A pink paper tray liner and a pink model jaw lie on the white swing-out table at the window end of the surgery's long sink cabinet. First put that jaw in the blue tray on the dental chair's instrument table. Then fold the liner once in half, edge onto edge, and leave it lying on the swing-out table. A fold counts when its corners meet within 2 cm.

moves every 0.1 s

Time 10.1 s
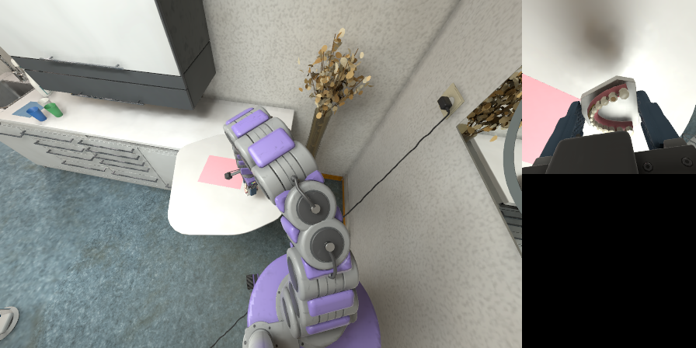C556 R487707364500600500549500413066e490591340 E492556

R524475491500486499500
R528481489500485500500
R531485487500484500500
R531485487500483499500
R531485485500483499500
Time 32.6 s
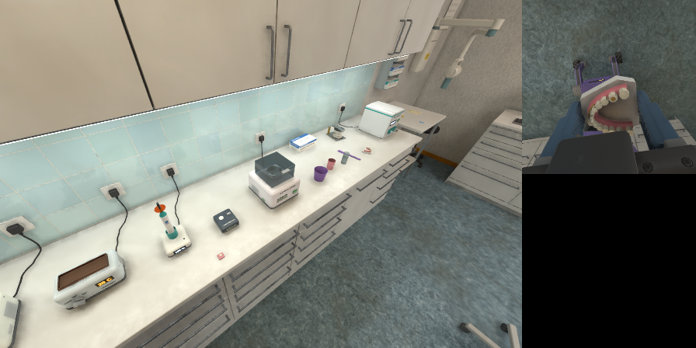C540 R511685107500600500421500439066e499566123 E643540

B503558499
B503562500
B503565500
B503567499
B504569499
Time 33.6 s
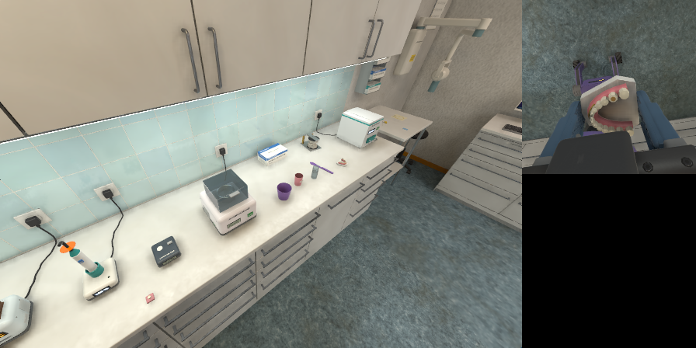C540 R510685107500600500421500439066e496565121 E643540

B504573500
B503572499
B503570499
B503568500
B504566500
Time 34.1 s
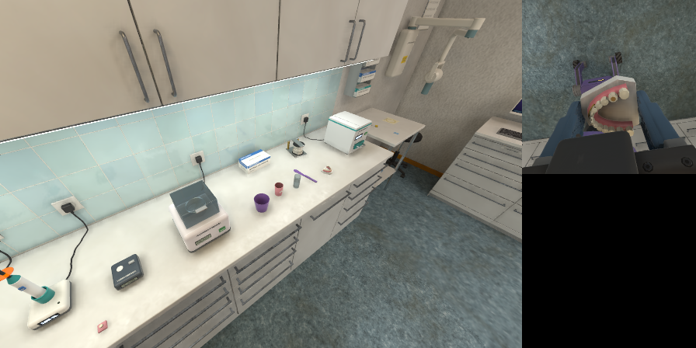C540 R509685106500600500421500439066e496565121 E643540

B504564499
B503561499
B502557500
B502552500
B503548500
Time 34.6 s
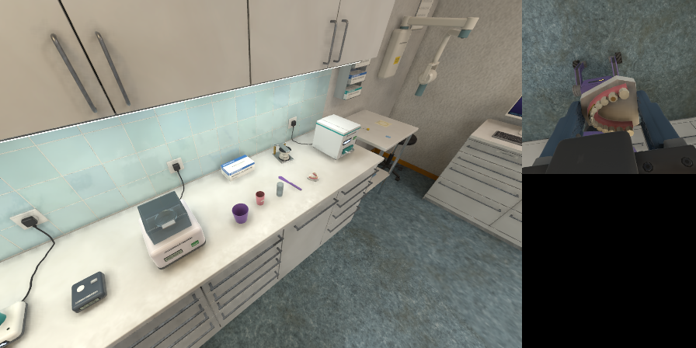C540 R509685106500600500421500439066e496565121 E643540

B503544500
B502540499
B501535499
B501529500
B501524500
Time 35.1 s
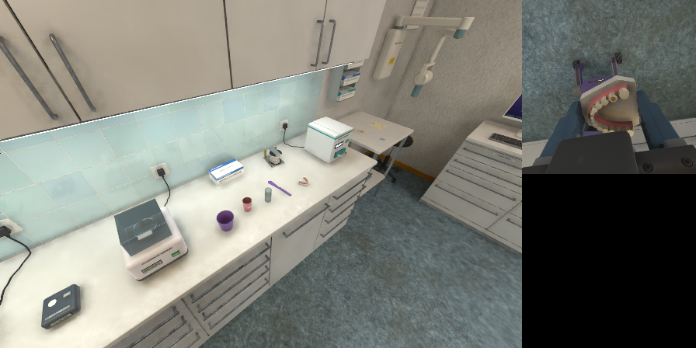C541 R509685106500600500421500439066e496565121 E643540

B501518500
B501512500
B500507500
hold
hold
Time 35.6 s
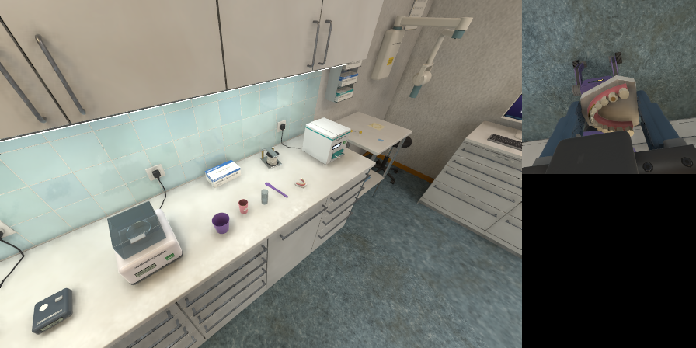C541 R509685105500600500421500439066e497565122 E643540

hold
hold
hold
E499500
E490501
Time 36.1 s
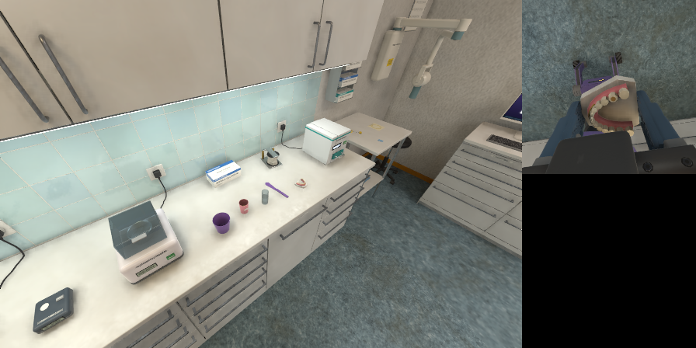C540 R510685106500600500421500438066e499565123 E643540

E472503
E447506
E420510
E394512
E371515
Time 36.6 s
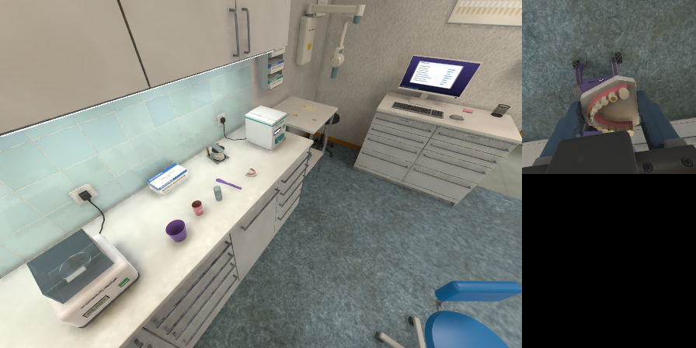C543 R553684118500600500449500414066e536564130 E621543

E352517
E339519
E330519
E327520
E328519
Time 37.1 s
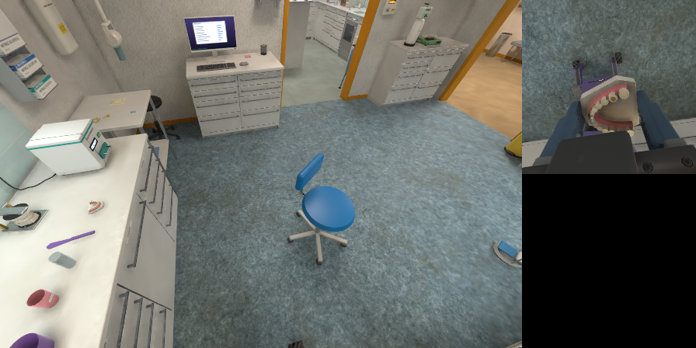C549 R616682200500600500535500406066e597562195 E570548

E336519
E348517
E366515
E388513
E413510
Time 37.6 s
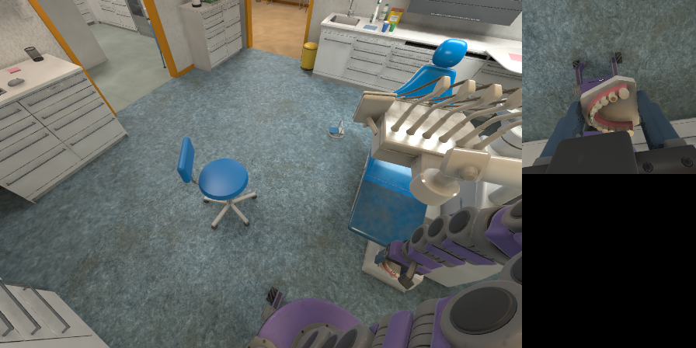C554 R602679289500600500590500457066e592560272 E526553

E441507
hold
hold
hold
hold
hold
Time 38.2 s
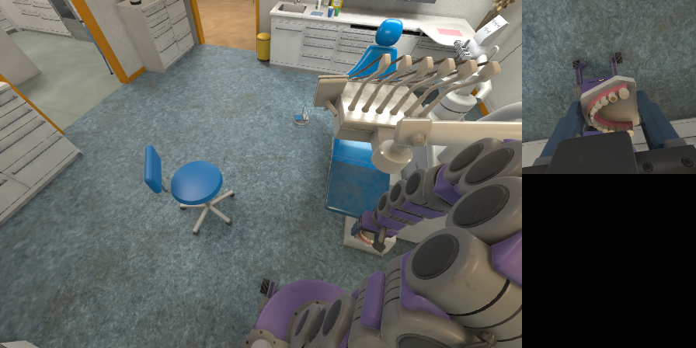C555 R591679304500600500596500471066e584559286 E517554

hold
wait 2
B500503500
B500507500
B500512500
B500517500
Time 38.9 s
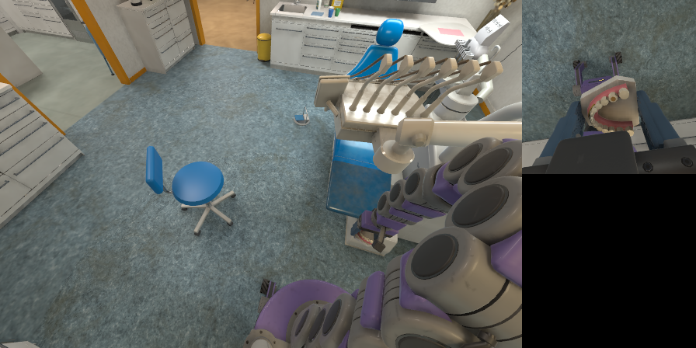C555 R590679304500600500596500471066e582560286 E517554

B500521499
B500525499
B500529500
B500533500
B501537499
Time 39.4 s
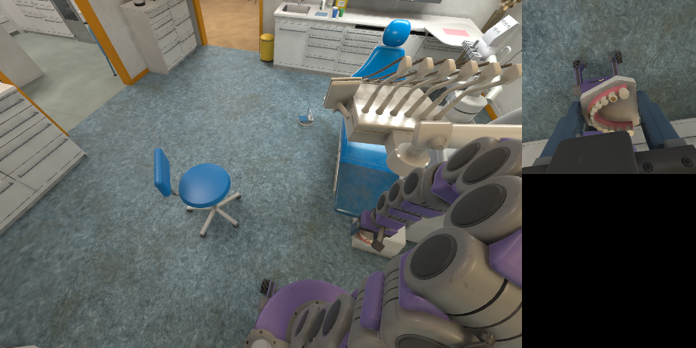C555 R590679304500600500596500471066e583559286 E517554

B501541499
B500544500
B500547500
B500551499
B500555499
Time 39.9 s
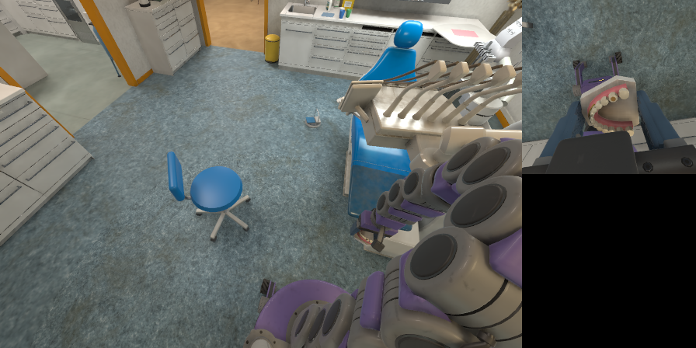C555 R590679304500600500596500471066e584559285 E517554

B501558499
B501560499
B500562499
B500565499
B500567499
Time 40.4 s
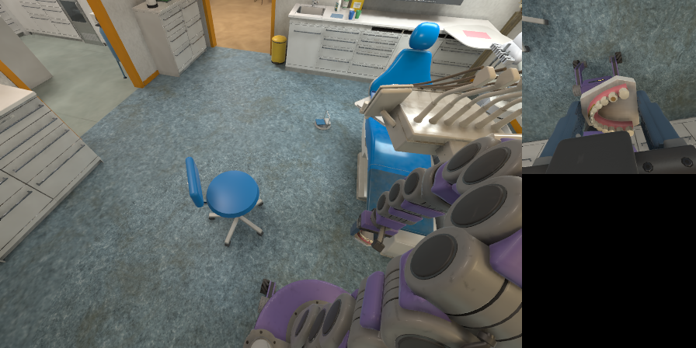C555 R590679304500600500596500471066e585559285 E517554

B500569499
B501570499
B501572499
B501573499
B500574499
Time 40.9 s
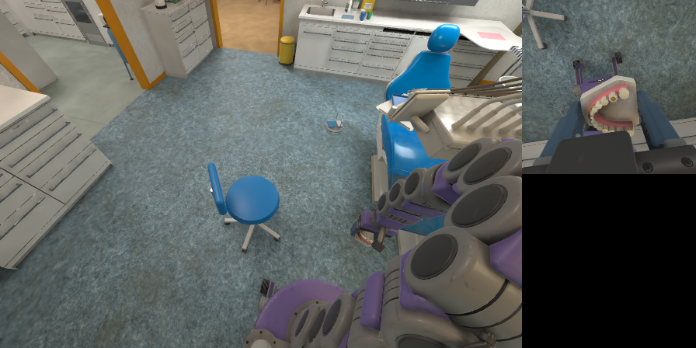C555 R590679304500600500596500471066e586559285 E517554

B500575499
B501575499
B501575499
B500575499
B500574499
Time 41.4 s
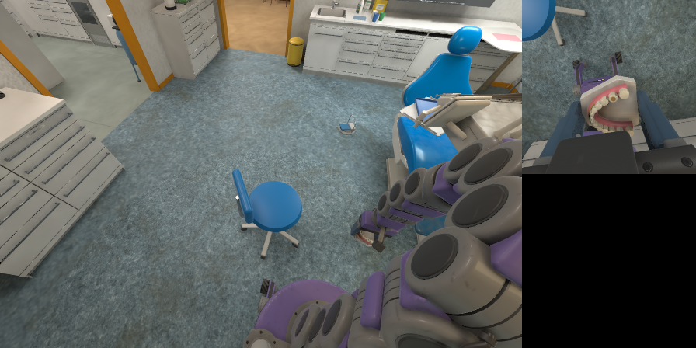C555 R591679304500600500596500471066e587559285 E517554

B501574499
B501573499
B500571499
B500570499
B501568499
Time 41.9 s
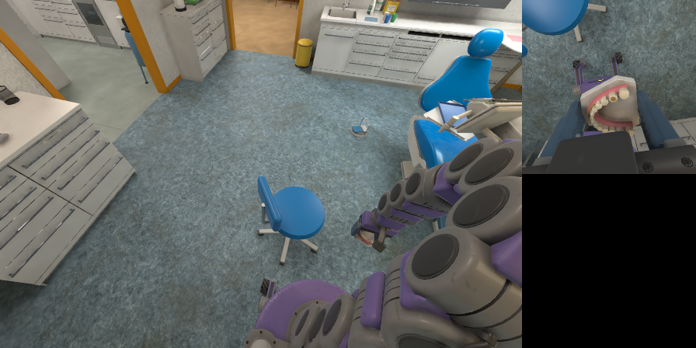C555 R591679304500600500596500471066e587559285 E517554

B501567499
B500565499
B500562499
B500559499
B500557499
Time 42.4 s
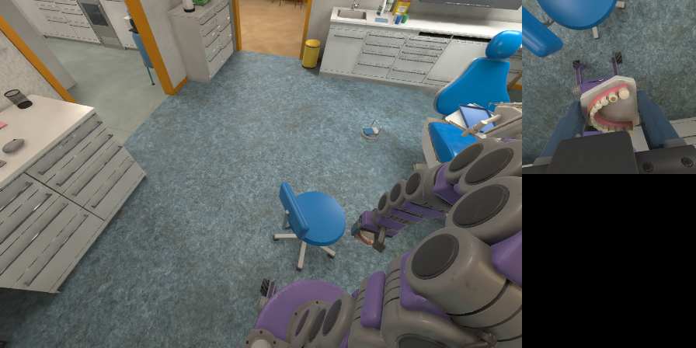C555 R591679304500600500596500471066e587559284 E517554

B501553499
B501550499
B500547500
B500544500
B500540499
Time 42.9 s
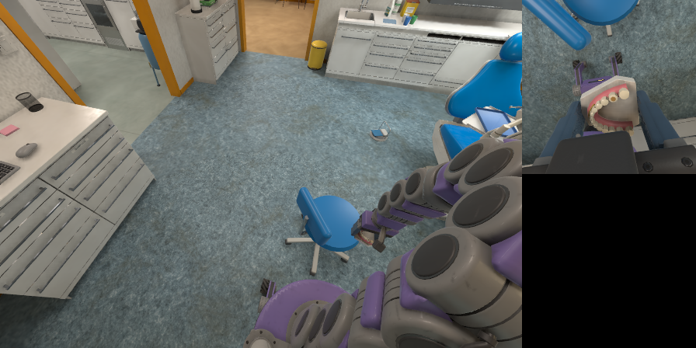C555 R591679304500600500596500471066e586559285 E517554

B500536499
B500532500
B500528500
B500524500
B501519500
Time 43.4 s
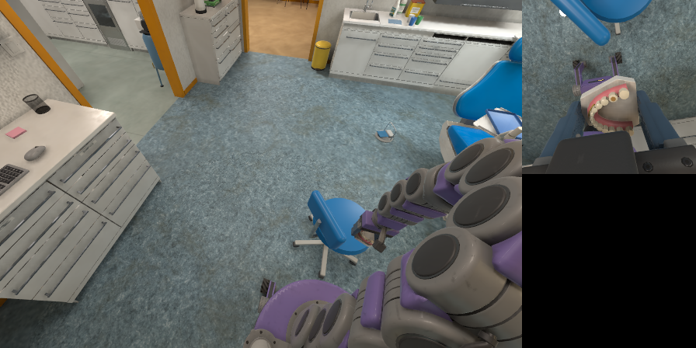C555 R592679304500600500596500471066e586559285 E517554

B501515499
B500511499
B499507500
B500503500
B504505500
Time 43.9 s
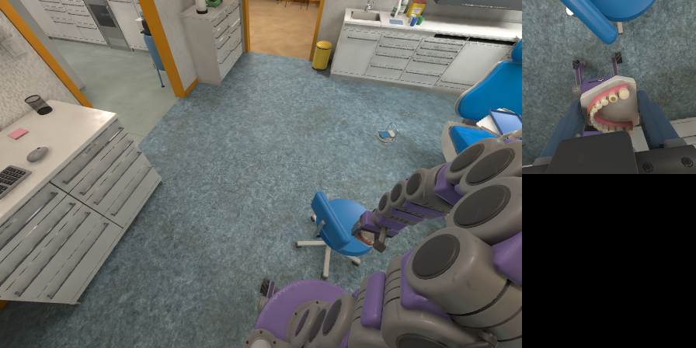C555 R592679304500600500596500471066e585559285 E517554

B509512500
B514522500
B519531500
B524538499
B529544499
